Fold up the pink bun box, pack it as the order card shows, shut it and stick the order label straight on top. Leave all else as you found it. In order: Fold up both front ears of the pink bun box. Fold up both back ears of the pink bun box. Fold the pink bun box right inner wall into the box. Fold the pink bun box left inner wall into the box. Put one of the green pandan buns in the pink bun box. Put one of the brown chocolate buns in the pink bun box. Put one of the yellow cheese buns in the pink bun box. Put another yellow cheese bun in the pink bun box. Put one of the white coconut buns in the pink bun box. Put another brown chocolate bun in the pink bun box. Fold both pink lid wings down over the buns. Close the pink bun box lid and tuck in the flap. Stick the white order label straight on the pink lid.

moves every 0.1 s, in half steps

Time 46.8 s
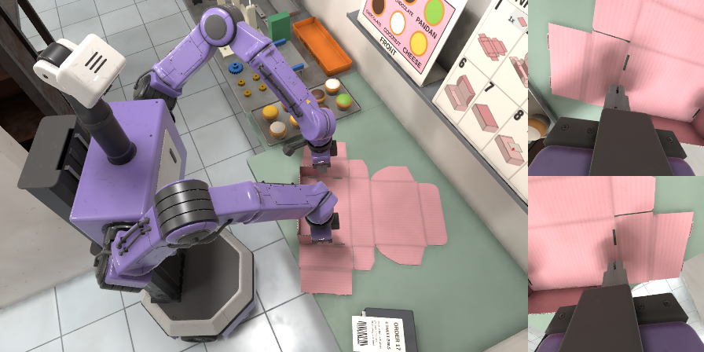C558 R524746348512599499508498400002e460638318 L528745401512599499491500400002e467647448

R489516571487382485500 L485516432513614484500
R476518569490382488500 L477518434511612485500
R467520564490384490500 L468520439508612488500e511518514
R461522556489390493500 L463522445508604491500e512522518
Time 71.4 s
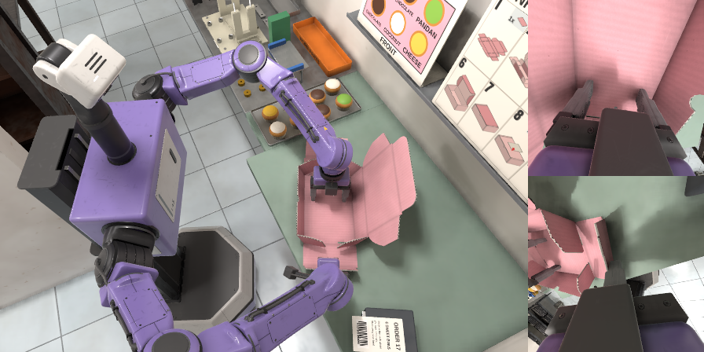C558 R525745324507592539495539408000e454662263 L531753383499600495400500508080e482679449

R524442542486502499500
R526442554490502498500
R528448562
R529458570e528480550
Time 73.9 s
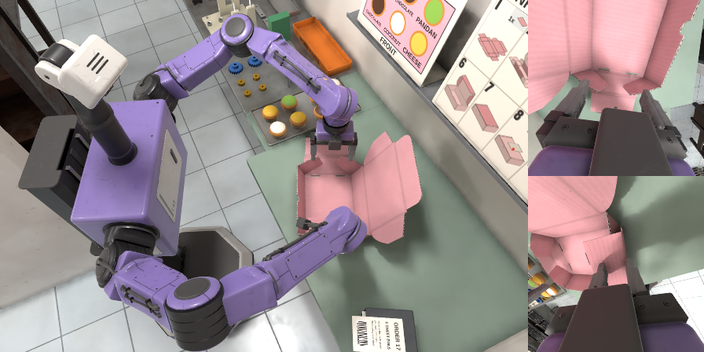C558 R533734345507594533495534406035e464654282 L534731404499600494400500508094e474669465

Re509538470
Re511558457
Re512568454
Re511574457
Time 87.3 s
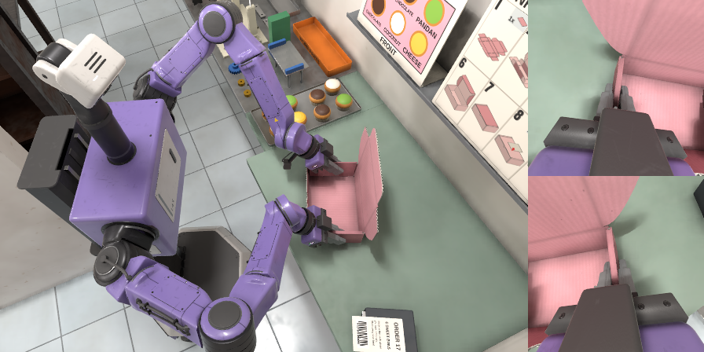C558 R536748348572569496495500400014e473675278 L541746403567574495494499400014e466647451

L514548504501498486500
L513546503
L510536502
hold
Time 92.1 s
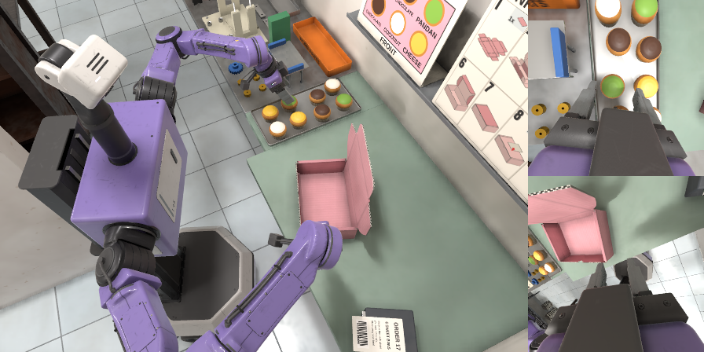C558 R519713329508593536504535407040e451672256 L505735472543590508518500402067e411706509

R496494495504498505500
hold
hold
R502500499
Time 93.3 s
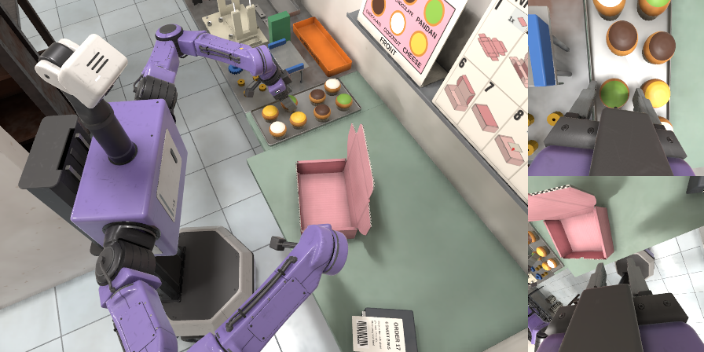C558 R518712329506593537504537407040e451672256 L507746473543590508518500402067e411704509

L506534501
L503520500500500500478
hold
hold
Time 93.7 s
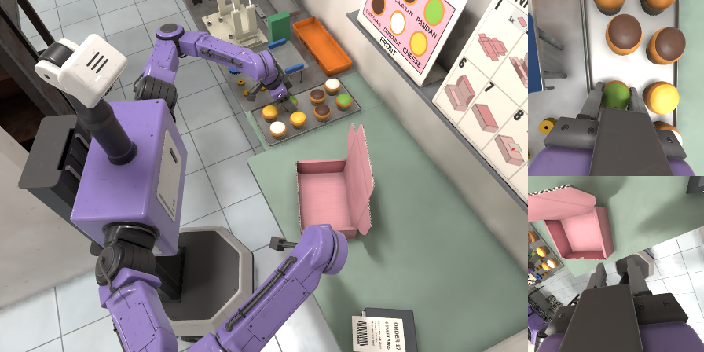C558 R518712329506593537504537407040e451672256 L508750474543590508518500402045e411704509

L500500500
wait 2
L500498500
L497490500
L496476501
L492446499
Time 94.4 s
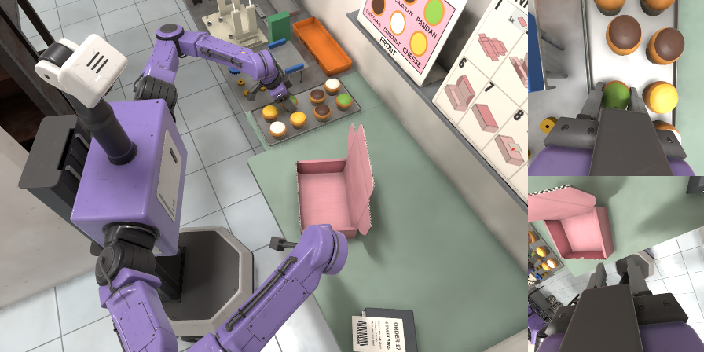C558 R518712329506593537504537407040e451672256 L508749474543590508518500402045e411704509

L488418495
L486402480
L488406461500502500500
L496426423500506500500
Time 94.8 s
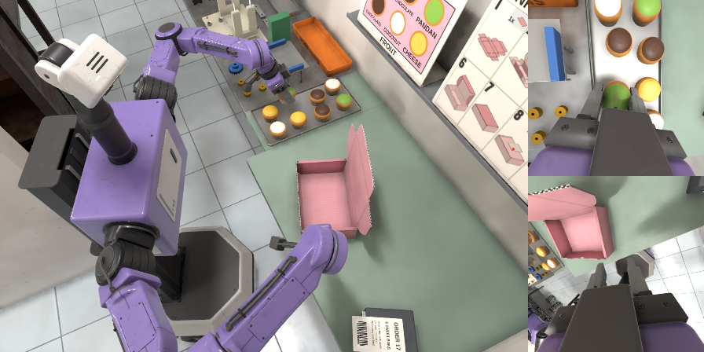C558 R518712329506593537504537407040e451672256 L506736471543590508518500402045e412702509

L503452384500508500500
L508470356500510500500
L511484341500510500500
R499500498 L514490335500512500500
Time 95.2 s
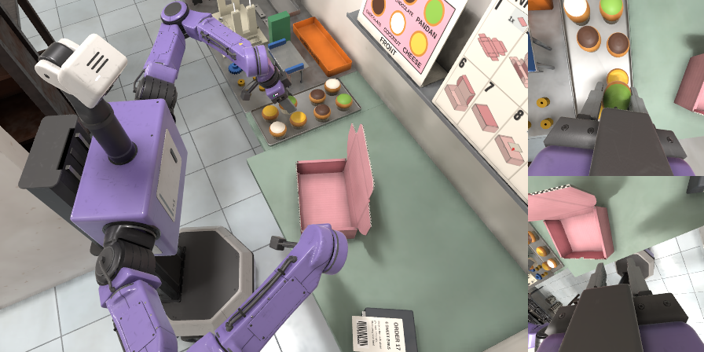C558 R518712329506593537504537407040e451672256 L507729452544590506514500401045e424682508

L517492335497512500500
L524496338496512501500e617380403
L531496340494510499500e614406393
L539500343494508499500e610430388
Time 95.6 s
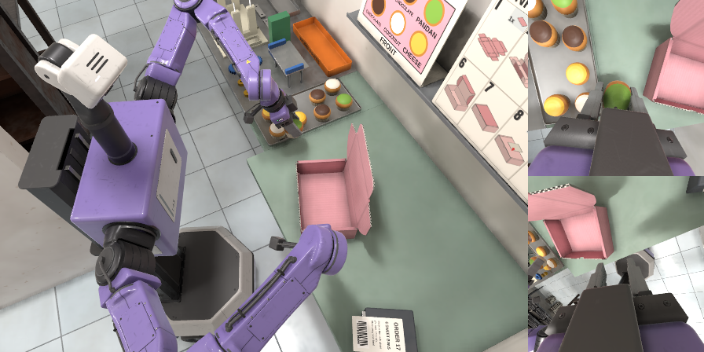C558 R518712329506593537504537407040e451672256 L510728427544590504509500400045e443660494

L543500345492508499500e602450385
L549504348492508499500e594466384
L554504352489506499500e586482385
L559506355489506499500e579496385
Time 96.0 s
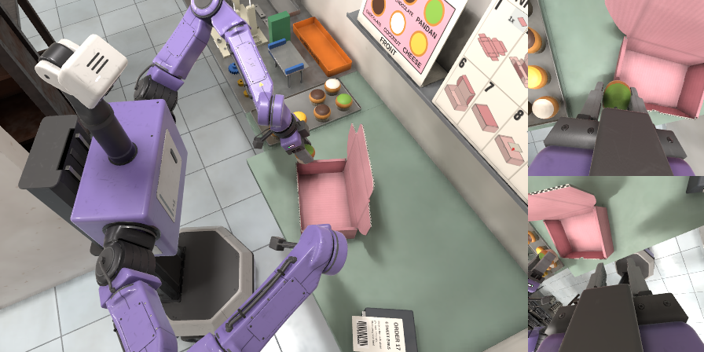C558 R518712329506593537504537407040e451672256 L518728403544590500505497400045e458653475

L562504358489506499500e572506386
L565506358489506499500e566516386
L566506360490504498500e561524385
L566506360490504498500e555534385
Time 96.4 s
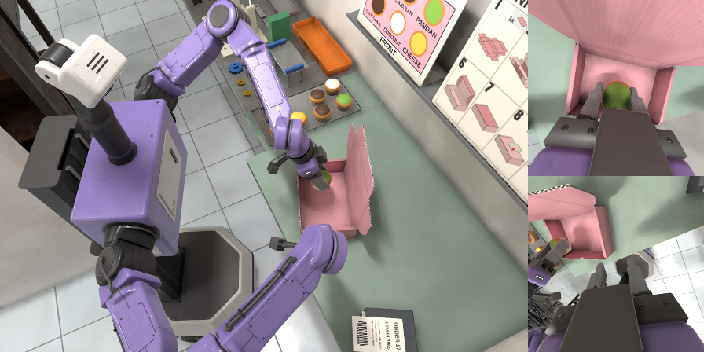C558 R518712329506593537504537407040e451672256 L528729381543590494503492400045e469654456

R500500500 L563504365490504498500e545538391
L546502402
L525500443
hold
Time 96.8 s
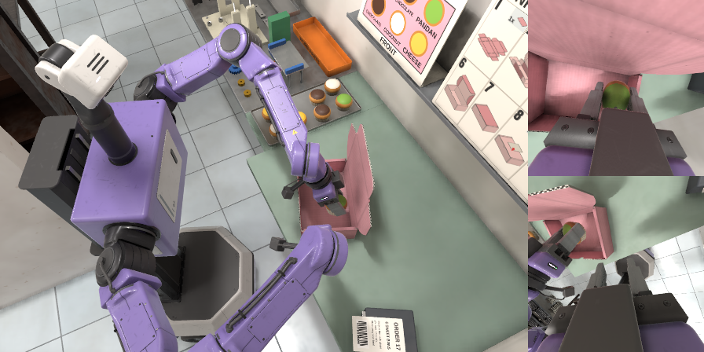C558 R519712328506593537504537407040e451672256 L536730364543590491502489401045e475659442

hold
hold
hold
L511530501499500498500
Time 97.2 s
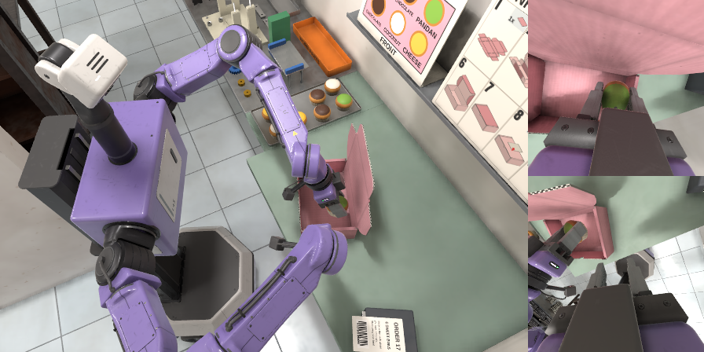C558 R518712329506593537504537407040e451672256 L536730363544589490501488401045e475659441

L520558502
L523578502e521542488
L520578502e521544488
L513570500
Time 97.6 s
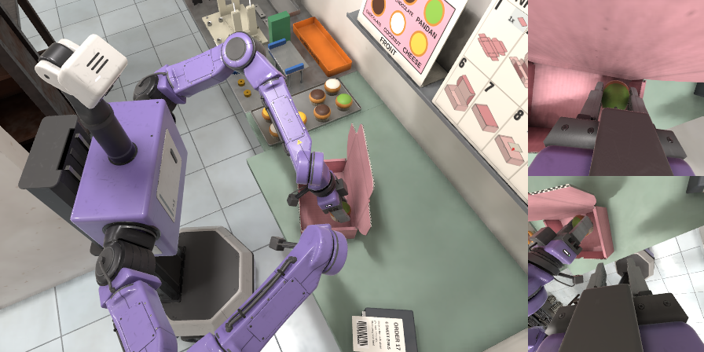C558 R518712329506593537504537407040e451672256 L539740363544589490501488401045e478664440

L506558498
L502544496
L499528493500500500515
L499518496
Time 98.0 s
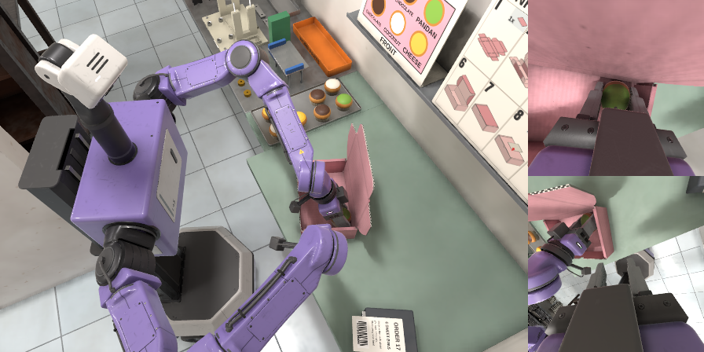C558 R518712329506593537504537407040e451672256 L540748363544589489501488401059e479668438

hold
hold
hold
hold
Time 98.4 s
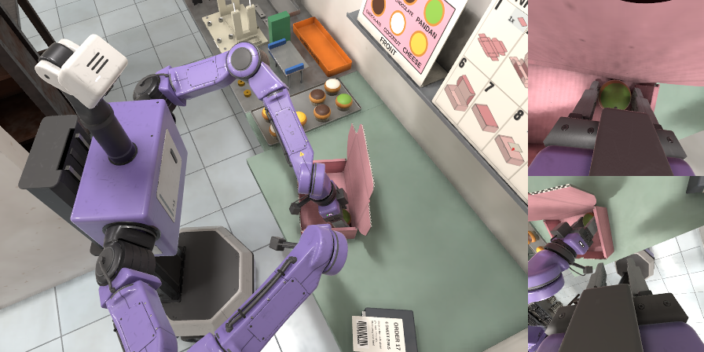C558 R518712329506593537504537407040e451672256 L540749363544589490501488401060e480668437

L496480501
L491458505
L479426512503500500500e482458522
L466408525507498499500e474446529
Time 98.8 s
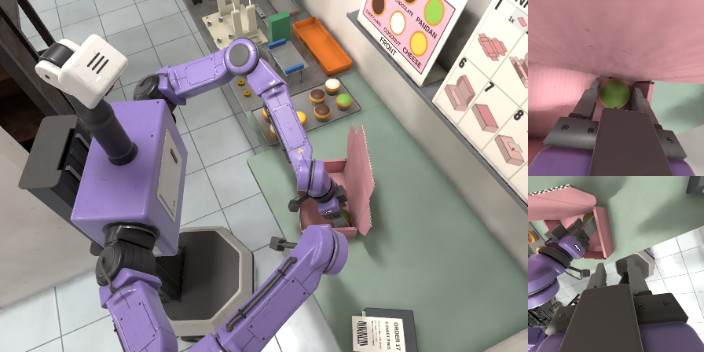C558 R518712329506593537504537407040e451672256 L539744363544589490501488401060e478665439

L464410551510496500500e469442544
L467428582511492501500e466446562
L476456618510488502500e462456586
L482476647508484501500e457468602
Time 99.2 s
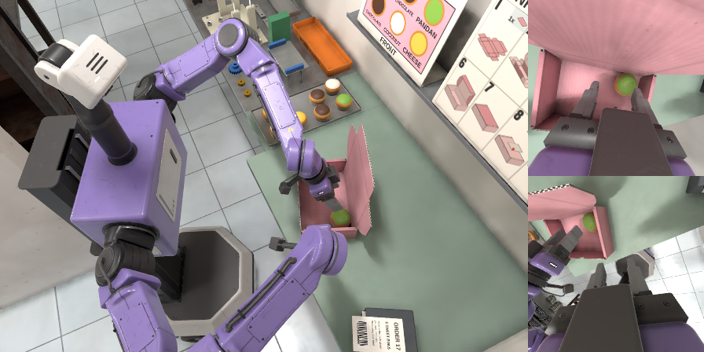C558 R518712328506593537504537407040e451672256 L533731373545589496504493400060e473657447

L487490666508482501500e454480613
L486496672507480502507e448488616
L485500673507476502500e442494612
L483500675506474501500e437500609
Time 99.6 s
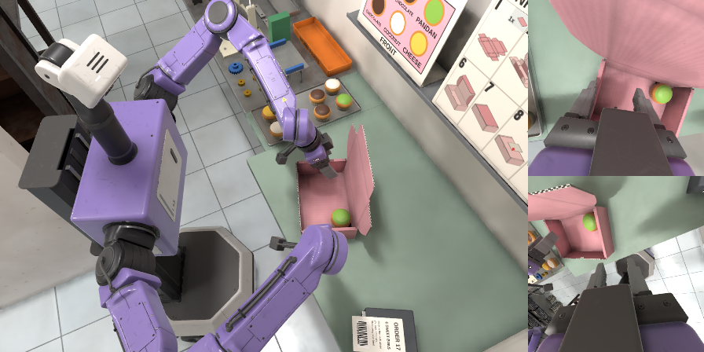C558 R518712329506593537504537407040e451672256 L531730400545589503515496401067e465654466

L483502675506470501500e433506602
L483504675504466502500e431512596
L482506676504460502500e430518588
L482508676504456502500e431522580
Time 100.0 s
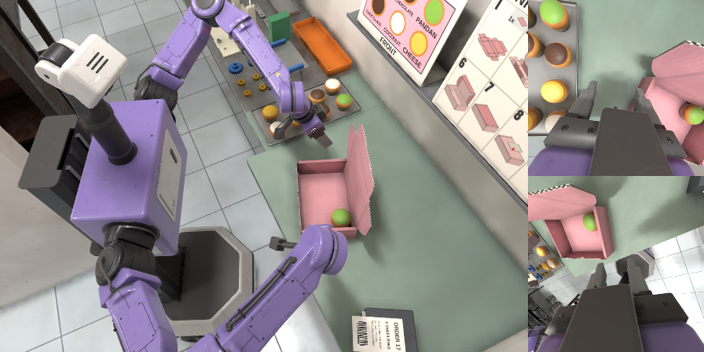C558 R518712329506593537504537407040e451672256 L529730427543589512531498405067e455655482

L480508677504450502500e432526572
L479508676504446502500e434528565
L482510670501446502500e441530557
L489512662501448502500e450532546
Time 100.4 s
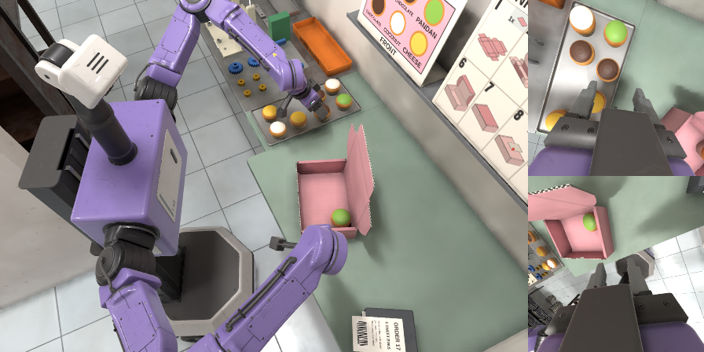C558 R518712329506593537504537407040e451672256 L526731454538589524556499417067e444660493

L505518644501458502500e468530534
L517522621501470502500e487530521
L521518582503482500500
L514512545
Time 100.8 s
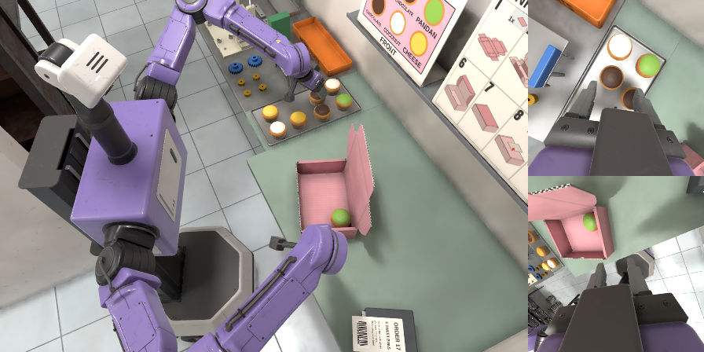C558 R518712329506593537504537407040e451672256 L528734474532590531570499429067e440665498

hold
hold
hold
hold
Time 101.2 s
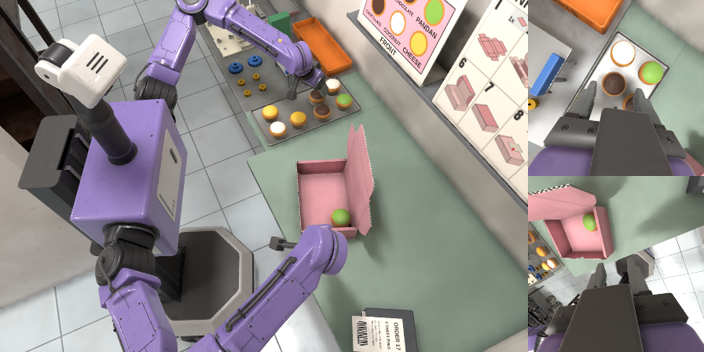C558 R518712329506593537504537407040e451672256 L529735476532589532571500430067e440665498

L506528508
L513554515
L515568519
L515566519
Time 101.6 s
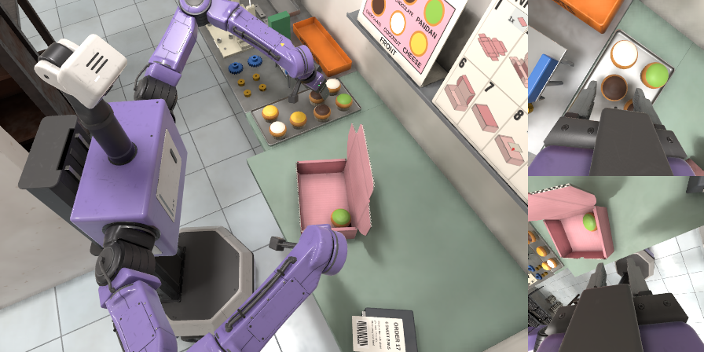C558 R518712329506593537504537407040e451672256 L530741478531589532571500430067e442666497

L513558515
L510550512
L506534508
hold
